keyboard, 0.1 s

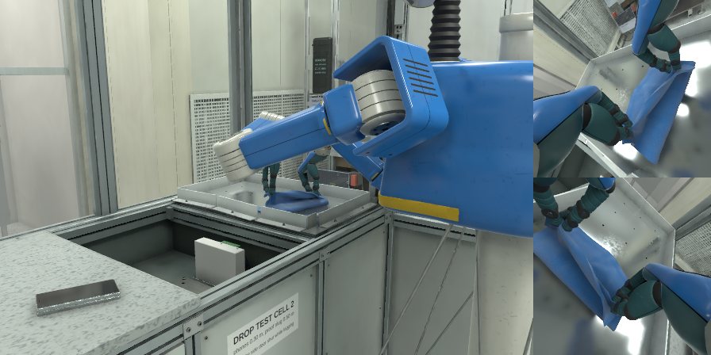R 150 374 1467, 20 95 -23, -62 31 72, 0, tips 16 37 125, 22 51 125, 6 52 125. L 13 345 1391, 2 99 -14, 17 -14 -97, 0, tips 13 -34 124, 21 -47 124, 3 -46 124. Base. Camera 418, 0 21 98, 100 1 0

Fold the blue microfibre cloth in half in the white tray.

R> f4 L> a1 f2
